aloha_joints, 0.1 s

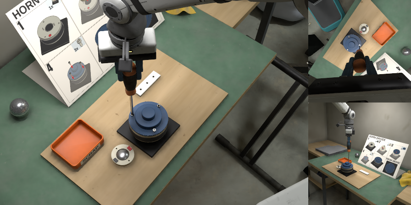R joints -32 29 98 0 52 53, 521 288 251, 0 0 -100, 35 94 0, 29. Torso joints 587. Camera 0 494 1014, 48 -24 -84, -45 -89 1
[-0.559, 0.506, 1.718, -0.002, 0.916, 0.921, 0.26, 0.587]

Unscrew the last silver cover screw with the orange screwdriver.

[-0.558, 0.512, 1.718, 0.000, 0.915, 0.362, 0.00, 0.587]
